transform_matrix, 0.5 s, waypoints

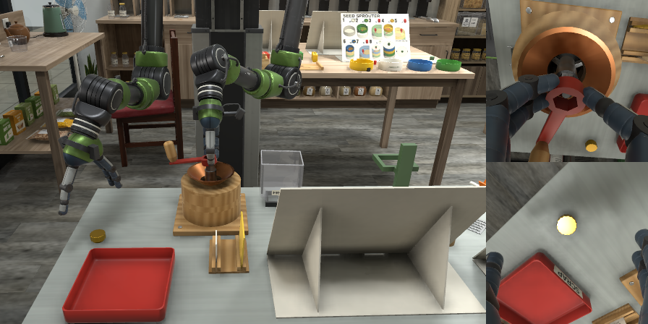R 558 -336 869, 0 0 -100, -82 57 0, 126, tips 0 -75 146, 12 74 147, -12 74 147. L 460 -55 917, 0 0 -100, 100 -1 0, 24, tips 0 22 143, 12 -16 144, -12 -23 147. Base. Camera 1419 -36 1356, -90 6 -43, 6 100 1
right matrix: -0.574 -0.819 -0.002 0.558 -0.819 0.574 0.004 -0.336 -0.002 0.004 -1.000 0.869; gripper: 0.126; thumb: 0.000 -0.075 0.146; index: 0.012 0.074 0.147; middle: -0.012 0.074 0.147
left matrix: 0.007 1.000 -0.003 0.460 1.000 -0.007 -0.001 -0.055 -0.001 -0.003 -1.000 0.917; gripper: 0.024; thumb: 0.000 0.022 0.143; index: 0.012 -0.016 0.144; middle: -0.012 -0.023 0.147
base: 0.000 0.000 0.000

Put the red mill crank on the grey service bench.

right matrix: -0.573 -0.819 -0.005 0.558 -0.819 0.573 0.003 -0.336 0.000 0.006 -1.000 0.869; middle: -0.012 0.074 0.146
left matrix: 0.008 1.000 0.003 0.459 1.000 -0.008 0.000 -0.055 0.000 0.003 -1.000 0.921; gripper: 0.007; thumb: 0.000 0.007 0.139; index: 0.012 -0.008 0.142; middle: -0.012 -0.002 0.139
